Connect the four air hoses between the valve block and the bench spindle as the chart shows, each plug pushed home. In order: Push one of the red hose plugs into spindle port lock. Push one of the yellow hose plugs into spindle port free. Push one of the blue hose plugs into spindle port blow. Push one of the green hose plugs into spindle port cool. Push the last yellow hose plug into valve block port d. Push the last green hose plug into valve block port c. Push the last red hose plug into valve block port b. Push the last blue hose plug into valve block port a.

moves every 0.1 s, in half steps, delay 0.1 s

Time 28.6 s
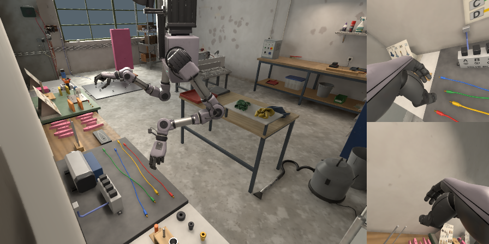C528 R349615615436575486427434483037t515521625i523573625m505573625r489540566l473538559e466638630 L463681473494600502523500597037t515479625i523427625m505427625r489460566l473462559e549621522

B523430421
B523433424
B523433425
B522435428
B521439432
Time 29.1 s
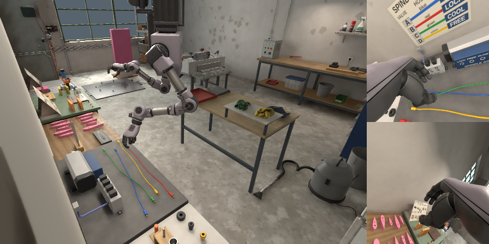C528 R349615690435575505425434504037t515521625i523573625m505573625r489540566l473538559e465638671 L418681521495600503549500587037t515479625i523427625m505427625r489460566l473462559e514621544

B520444436
B519446439
B517452445
B515458452
L501500496 B514463458
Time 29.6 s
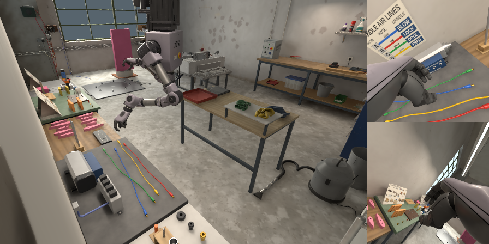C528 R364615750438575520428434522037t515521625i523573625m505573625r489540566l473538559e473638704 L392681569496600505568499573037t515479625i523427625m505427625r489460566l473462559e491621568

B512470466
B510476472
B507483480
B504489488
hold
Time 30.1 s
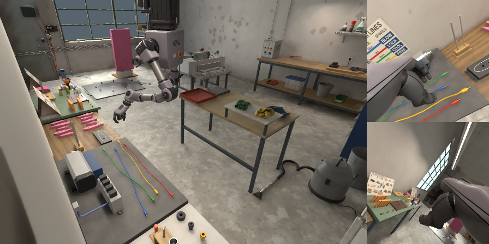C528 R378615778441575528431434530037t515521625i523573625m505573625r489540566l473538559e480638719 L383681596496600505577500564037t515479625i523427625m505427625r489460566l473462559e481621583

hold
hold
hold
hold
R500502500 L500502500
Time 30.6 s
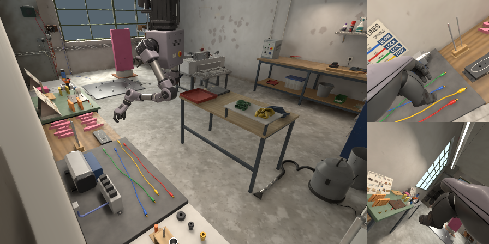C528 R379615780441576529431434531037t515521625i523573625m505573625r489540566l473538559e480638720 L383681597496600505577500564037t515479625i523427625m505427625r489460566l473462559e481621584

R500508500e500508500 L500508500e500508500
R500522500e500522500 L500522500e500522500
R500536500e500536500 L500536500e500536500
R500548500e502542499 L500546500e499544502
R500552500e505542497 L500552500e499544502
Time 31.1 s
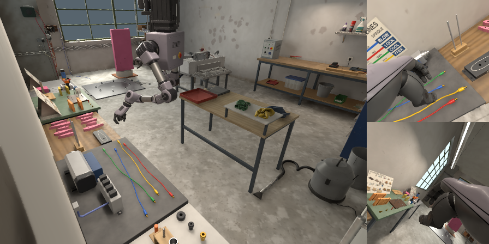C528 R379620780441576529431435531037t515521625i523573625m505573625r489540566l473538559e480642720 L383686597496600505577500564037t515479625i523427625m505427625r489460566l473462559e481625584

R500548500e504542499 L500550500e499544502
R500542500e500542500 L500542500e500542500
R500538500e498542501 L500538500e500540500
R500542500e500542500 L500542500e500542500
R500542500e500542500 L500542500e500542500
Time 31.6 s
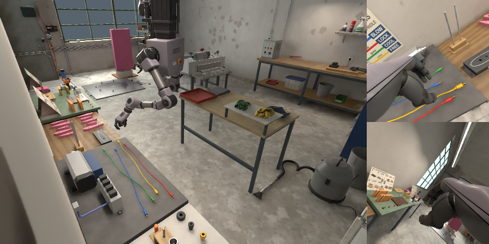C528 R379633780441576529431434531037t515521625i523573625m505573625r489540566l473538559e481653720 L383698597496600505577500564037t515479625i523427625m505427625r489460566l473462559e481636584

R500540500e500540500 L500540500e500540500
R500538500e500540500 L500540500e500540500
R500538500e500540500 L500538500e500540500
R500536500e498540501 L500536500e501540498
R500530500e493542504 L500528500e501540496
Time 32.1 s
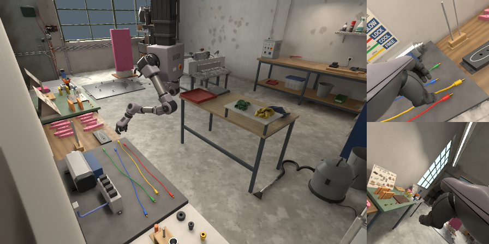C528 R379643780441575529431434531037t515521625i523573625m505573625r489540566l473538559e481664720 L383709597496600505577500564037t515479625i523427625m505427625r489460566l473462559e481647584

R500512500 L500512500
hold
L500500500
hold
hold
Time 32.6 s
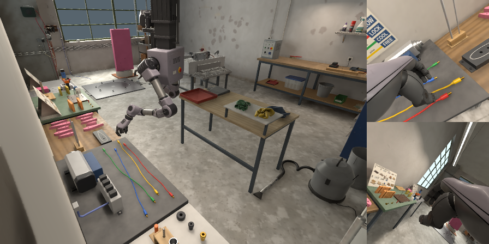C528 R379647780441575529431434531037t515521625i523573625m505573625r489540566l473538559e480669720 L383713597496600505577500564037t515479625i523427625m505427625r489460566l473462559e481652584

L504520499t500497500i500501500m500501500
L509542496t500495500i500505500m500504500
L511556497t500493499i500503500m500502500
L511562497t501480495i499510498m500509498r500500498l500500498
L506556500t500499500i500501500m500502500r500500501l500500501
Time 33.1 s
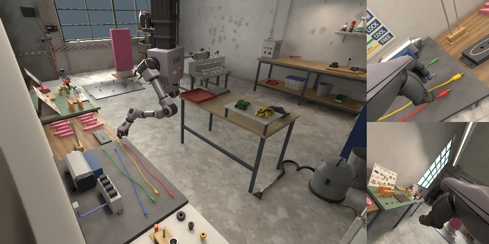C528 R379647780441576529431434531037t515521625i523573625m505573625r489540566l473538559e480669720 L384720597496600505577500564030t515475624i523430625m505430625r489460566l473462559e481653585

L502542501t501493499i500505499m500504499r500500499l500500499
L500522500t499510502i500497501m500497501r500500501l500500501
Lm500498501
hold
hold
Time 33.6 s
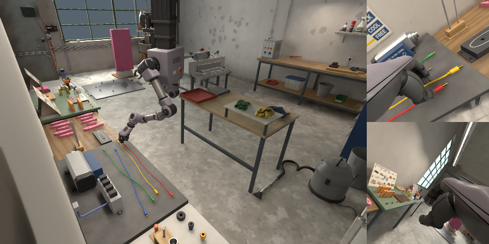C528 R379647780441576529431434531037t515521625i523573625m505573625r489540566l473538559e480669720 L385729597496600505577500564024t515472624i522433625m505432625r489460566l473462559e480654587

L499516498
L497534497
L496540499
L498536499
L500526500
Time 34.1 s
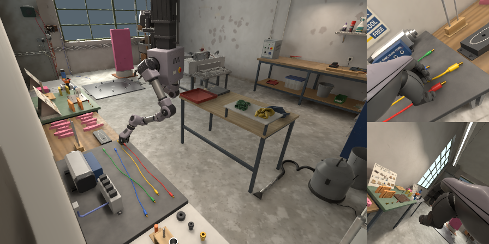C528 R379647780441576529431434531037t515521625i523573625m505573625r489540566l473538559e480669720 L385735596496600505577500564028t515475624i522432625m505432625r489460566l473462559e478655587

L502518501
L500508500
hold
hold
hold
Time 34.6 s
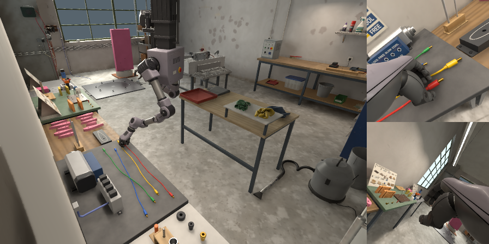C528 R379647780441576529431434531037t515521625i523573625m505573625r489540566l473538559e480669720 L385739596496600505577500564028t515475624i522432625m505432625r489460566l473462559e477656588

L500502500
L500504500
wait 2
L504502501t500499500i500502500m500501500
L504500501t500495500i500505500m500504500
L504500501501500498500i499505500
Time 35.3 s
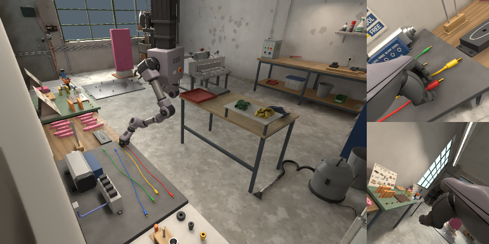C528 R379647780441575529431434531037t515521625i523573625m505573625r489540566l473538559e480669720 L385740596496600505577500563027t515474624i522432625m505432625r489460566l473462559e477656588

Li499506500m500504500
Lt500497501i499506500m500504501
L500502500t500497500i499506499m500504500
Lt500496500i499506500m500505500
L500504500t500499500i500502500m500505500
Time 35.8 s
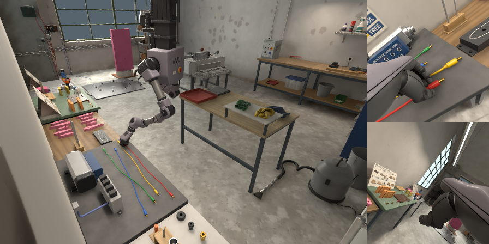C528 R379647780441576529431434531037t515521625i523573625m505573625r489540566l473538559e480669720 L385739596497600505577499563014t515469625i521441626m505438625r489460566l473462559e477656588

Li500501500m500505500
L502506501i500500499m500505500
Lm500505500
Lt501496499i500502499m500499500
Lt501489497i500506499m500502499r500500499l500500499
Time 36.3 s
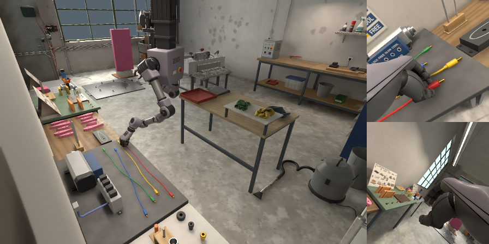C528 R379647780441575529431434531037t515521625i523573625m505573625r489540566l473538559e480669720 L385740596497600505577499563011t514469625i521442625m505445625r489460566l473462559e477656588

Lt502482494i499509497m500504497r500500497l500500497
L502502501500498500500t502479493i499511496m500508496
L504488501500490500500r500500497
L506472500499482502500r500500497l500500498
L511468499498470501500l500500498
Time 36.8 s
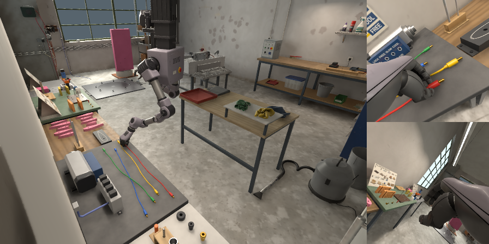C528 R379647780441576529431434531037t515521625i523573625m505573625r489540566l473538559e480669720 L385739596497600505575499566008t514467624i521443625m505445625r489460563l473462556e477656589

L518474497498462499500r500500497l500500498
L521482498500458500500r500499497l500499498
L524486495500454500500
L523488494500454500500r500499497l500499498
L522488496500454500500
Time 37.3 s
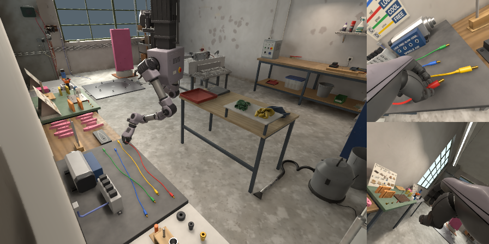C528 R379647780441575529431434531037t515521625i523573625m505573625r489540566l473538559e480669720 L390732595495600503549500587008t514467624i521443625m505445625r488459558l473462554e479657595

L524488496498454499500
L524488496499454498500r500499499l500499499
L522488496501454498500
L520490495500458500500
L518492495498466499500
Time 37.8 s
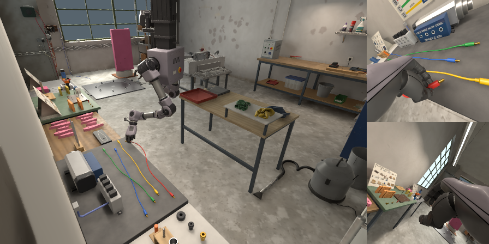C528 R379647780441575529431434531037t515521625i523573625m505573625r489540566l473538559e480669720 L396729594494600501508500600008t514467624i521443625m505444625r488458556l472461552e478659600

L513494498501476498500
L506496500501486498500
hold
hold
hold
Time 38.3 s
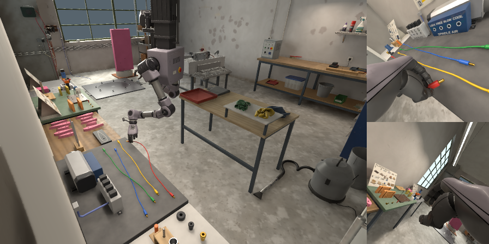C528 R379647780441576529431434531037t515521625i523573625m505573625r489540566l473538559e480669720 L399728593494600499488500599008t514467624i521443625m505444625r488458556l472460552e476660601

L494500471500494500500
L487500444500486500500
L480500417500482500500
L479500407500478500500
L478500402500478500500
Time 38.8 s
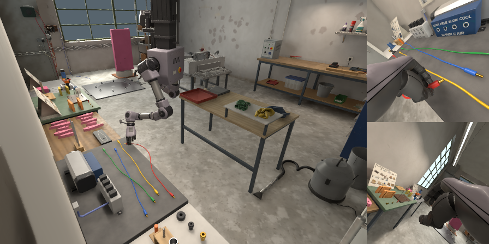C528 R379647780441576529431434531037t515521625i523573625m505573625r489540566l473538559e480669720 L397728583494600499480500598008t514467624i521443625m505444625r488458556l472460552e471659588

L476500402500478500500
L477500398498476499500
L476498402498476499500
L478500402501476498500
L477500400501476498500
